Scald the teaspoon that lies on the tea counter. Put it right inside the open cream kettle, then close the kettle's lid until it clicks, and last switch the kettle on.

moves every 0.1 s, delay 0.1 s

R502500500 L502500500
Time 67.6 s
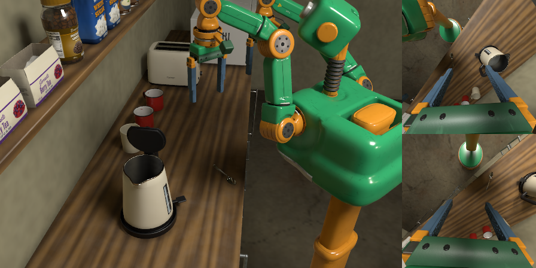C534 R547630536500600500420500440080e592595532 L503616467500600500420500439080e547583474

L501502502
L499505506499500499500
L497510510498500499500
L495515515497500498496
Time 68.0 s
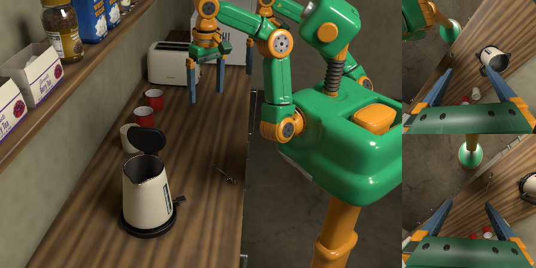C534 R548630536500600500420500440080e592595532 L502618469501600499420501439080e546583475

L493520519496501497500
L492524523496501497500
L493527524495501497500
L495528523495500497495
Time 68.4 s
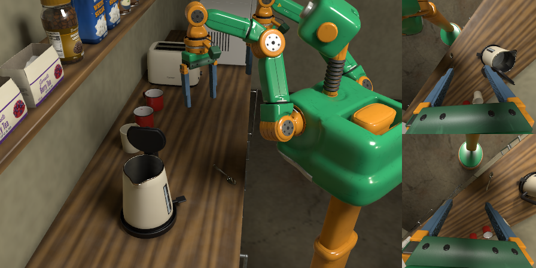C534 R547630536500600500420500440080e592595532 L499627477506600493420500440076e543586482

R503500499 L497529521496500497500e493512516
L499529519496501497496
L501529518495501497500
L502530519495501496496
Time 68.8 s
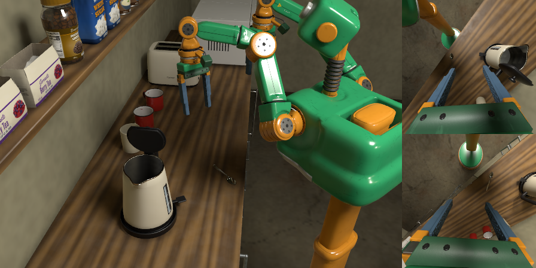C534 R548630536500600500420500440080e592595532 L497639486511598485419500441067e540592489

L503531519495501496500
L503533518494501496496
L505533517494501496500e493517514
L507533516494502496496
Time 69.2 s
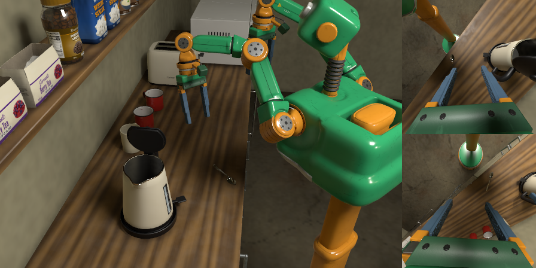C534 R547630536500600500420500440080e592595532 L497653494517595475419500442059e538600497

L509533516495502496500
L510534516495501496496
L510534516495501497500
L510534515496501497496
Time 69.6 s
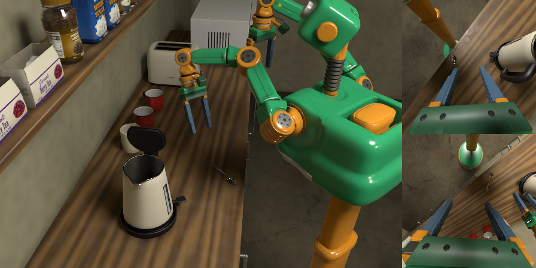C534 R548630536500600500420500440080e592595532 L500668501523591466417500444051e535608503

L510533513498501498500
L512534513499500499497
L513533512
L513533511500500500497e500516505
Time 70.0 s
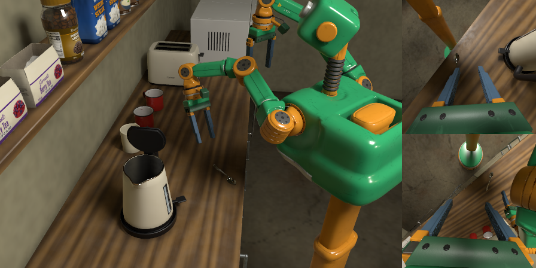C534 R547630536500600500420500440080e592595532 L504682507525589462417499444044e535618507

L514533511
L514533512
L514531512501500500500e498517503
L514529510500500500496
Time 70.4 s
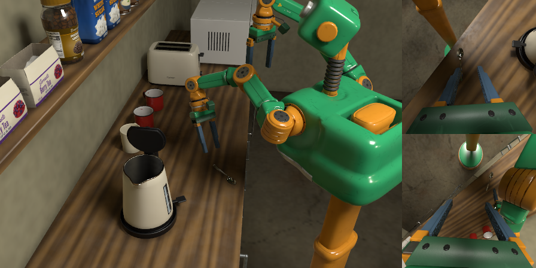C534 R548630536500600500420500440080e592595533 L510696512525588461417499445041e536625509

L513525508
L512522508
L509517506
L507512504
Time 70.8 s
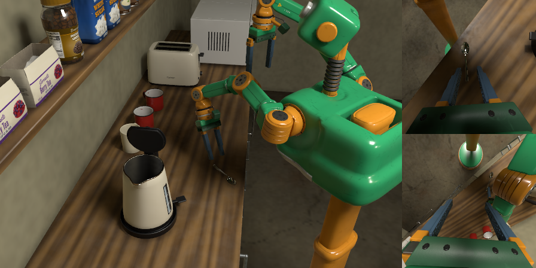C534 R548630536500600500420500440080e592595532 L515707516525588460417499445037e536632510

L505507502
L503502500501500500503
L501500499
L501500499501500500496
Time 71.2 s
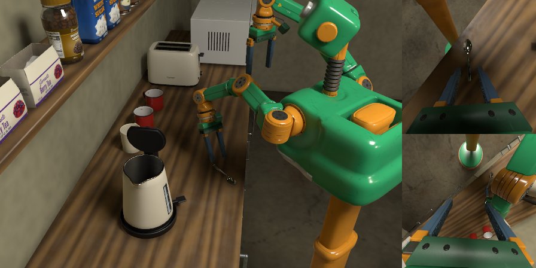C534 R548630536500600500420500440080e592595532 L516709516525588461417499445040e536634510

hold
hold
hold
L501499499
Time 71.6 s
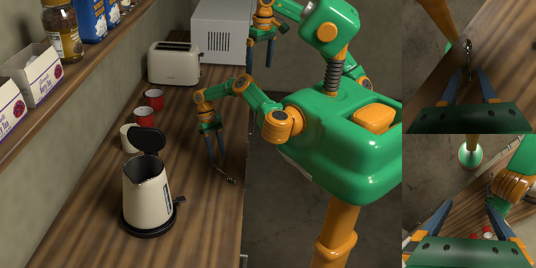C534 R548630536500600500420500440080e592595532 L516710517525589461417500445036e536633510

hold
L501502499
L502505499500500500503
L503507498
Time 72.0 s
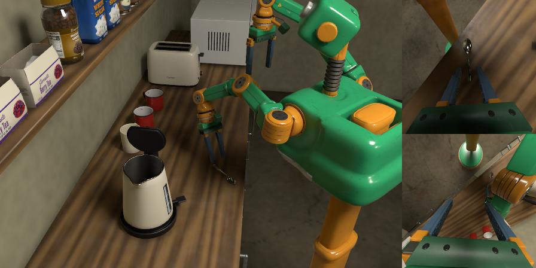C534 R548630536500600500420500440080e592595532 L516710517526589461417500445037e536634510

L503509498500501500493
L503512498
L502514498500501500500
L502514498
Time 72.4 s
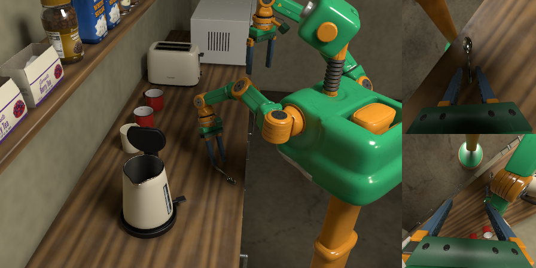C534 R548630536500600500420500440080e592595532 L516715516525588461416500446032e535636510

L503514498500501500497
L503511498
L502509498
L502506499
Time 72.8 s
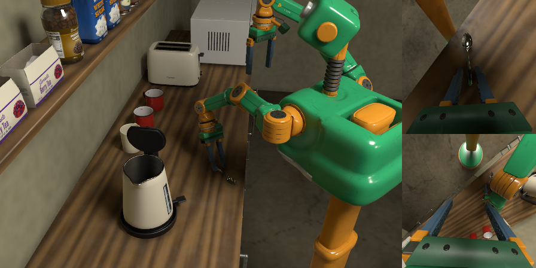C534 R548630536500600500420500440080e592595532 L517720516525588460416500446029e534641509

L502505499
hold
hold
hold
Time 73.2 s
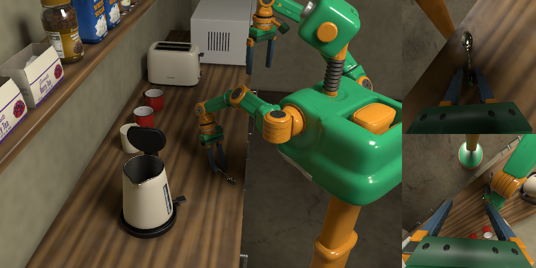C534 R548630536500600500420500440080e592595532 L517722516525588460416500447029e534643509

hold
hold
L503499498500501500500
hold
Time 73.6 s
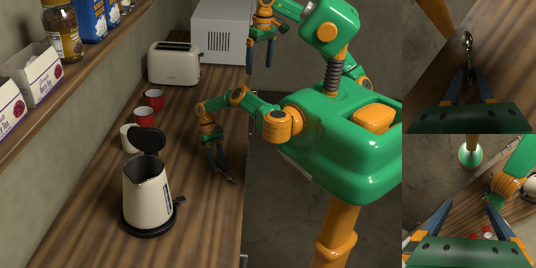C534 R548630536500600500420500440080e592595532 L517722516525588460415500447029e534643509

L502499498
hold
hold
L501500499500500500490
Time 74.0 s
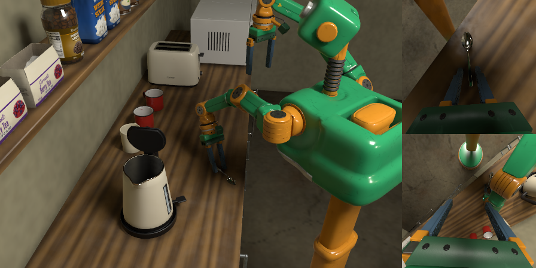C534 R548630536500600500420500440080e592595532 L518722515525588460415500447029e535642509

L501501498500500500471
L501501498
hold
hold
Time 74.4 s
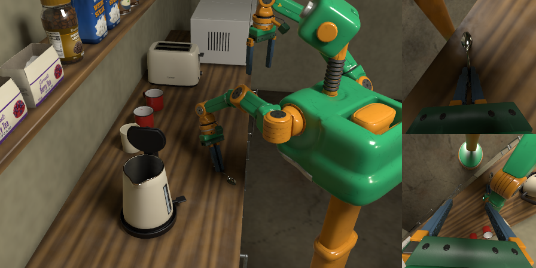C534 R548630536500600500420500440080e592595532 L517722515525588460415500447007e534642509

hold
hold
L501498499
L500495499
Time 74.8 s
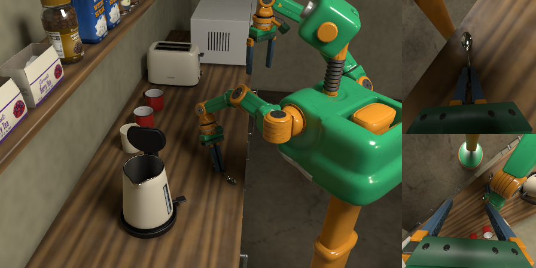C534 R548630536500600500420500440080e592595532 L517722515525588460415500447007e534642509

L499491498
L499487498
L499483498
L498481497e499485500
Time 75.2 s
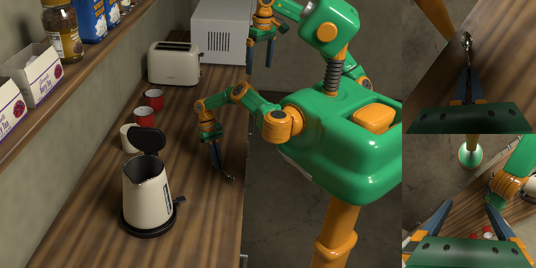C534 R548630536500600500420500440080e592595532 L516718515525588460415500447007e535640510

L498481497500499500500
L498482498
L499485498
L500488498
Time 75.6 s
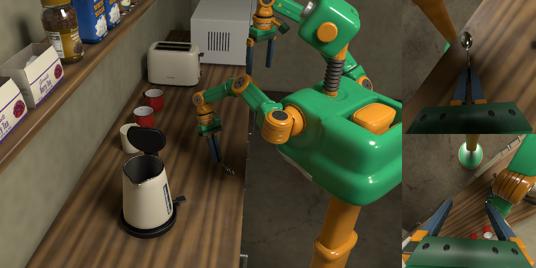C534 R548630536500600500420500440080e592595532 L515710515525589461416500446007e535633510

L500491498
L501493499
L501496499
hold
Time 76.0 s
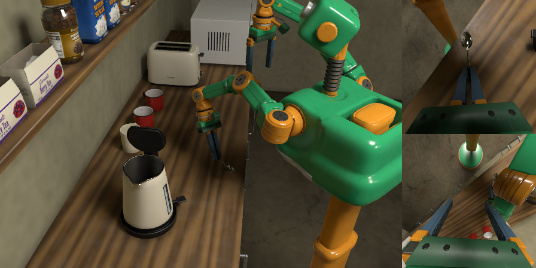C534 R548630536500600500420500440080e592595532 L515707515525588461416500446007e536631510

hold
hold
L499495497500500501500e497494498
L496489495501500501500
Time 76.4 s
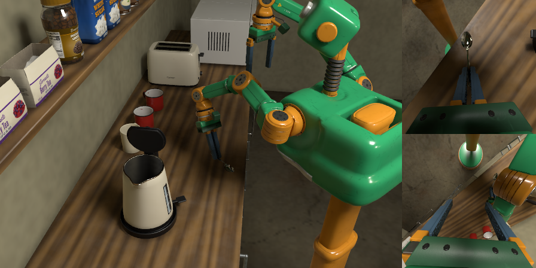C534 R548630536500600500420500440080e592595532 L514707515525588461416500447007e536631510

L493483493502499501500
L491478491503499502500
L488472488504499503500e501473494
L486467485505499504500
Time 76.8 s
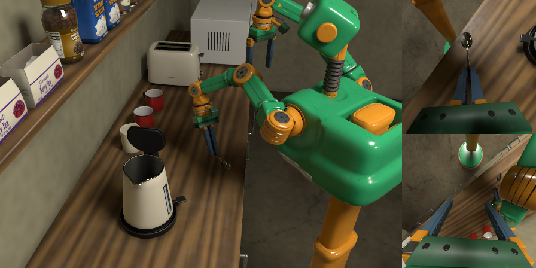C534 R548630536500600500420500440080e592595532 L510699512523591465416500446007e536624509

L484466484505499504500e498469488
L484467484505499504500
L483467485506499504500
L482468485506498505500
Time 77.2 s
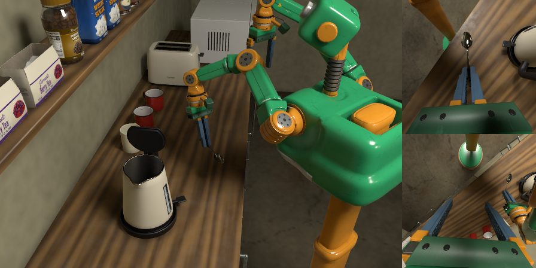C534 R548630536500600500420500440080e592595532 L503685506518595474417501444007e537610504

L482469485507498506500
L482470484507499506500e498479483
L483470483508499506500
L484470481508499506500
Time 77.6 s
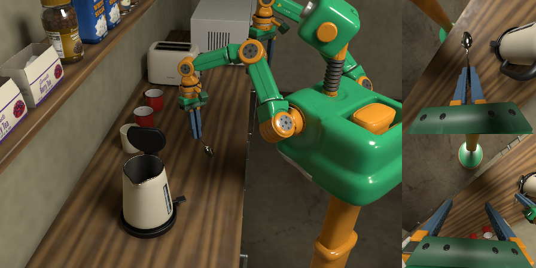C534 R548630536500600500420500440080e592595532 L495672500511598486418501442007e537600498

L487468478509499507500
L491467473510499508500
L494467469511499509500
L495468467511499509500
